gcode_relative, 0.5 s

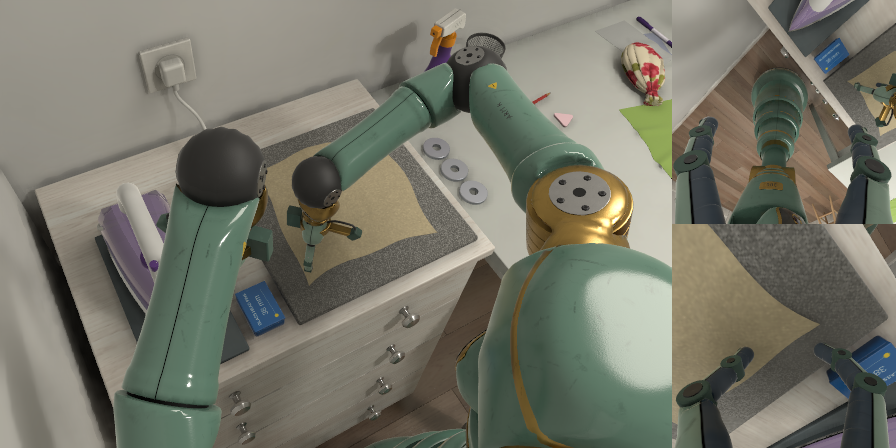R 334 -226 857, 0 -1 -100, -4 100 -1, 40, tips 0 -26 96, 0 25 97. L 358 -17 1108, 0 0 -100, 0 -100 0, 83, tips 0 50 96, 0 -49 97. Camera 216 251 1642, 10 -56 -82, -96 -27 6

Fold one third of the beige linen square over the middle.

T1 G91 G1 X-0.9 Y3.9 Z-29.5 A0.3 B-0.3 C3.5 S40.4
